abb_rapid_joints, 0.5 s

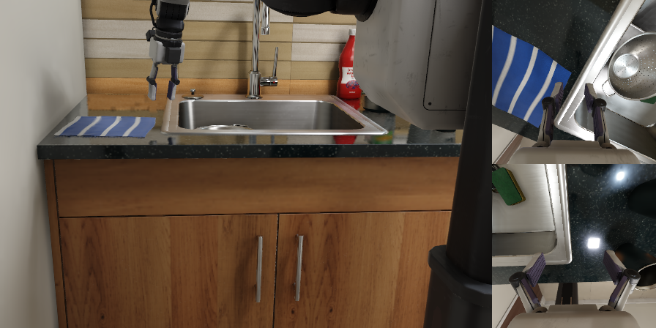R joints 119 -17 68 10 -50 8, 661 -96 259, 0 0 -100, 0 -100 0, 96. L joints 110 17 54 -15 -45 18, 723 451 236, 15 13 -98, 42 -90 -6, 38. Torso joints 739. Camera -614 392 469, 95 -11 -30, -11 -99 3
T_ROB_R: MoveAbsJ [118.8,-16.8,68.1,10.4,-50.0,8.1], vmax, fine, tool0;
T_ROB_R: g_MoveTo 96.0;
T_ROB_L: MoveAbsJ [110.3,17.2,54.3,-15.3,-45.2,17.9], vmax, fine, tool0;
T_ROB_L: g_MoveTo 38.0;
Set_torso [739.0];

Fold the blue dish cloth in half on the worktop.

T_ROB_L: MoveAbsJ [105.0,18.8,41.4,-11.5,-56.7,29.3], vmax, fine, tool0;
